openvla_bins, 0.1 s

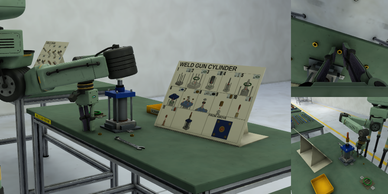R -222 116 1652, 8 99 15, -77 -4 63, 18. Base. Camera 408, 0 -99 -17

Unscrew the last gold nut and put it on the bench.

130 115 127 130 130 125 125 128 128 128
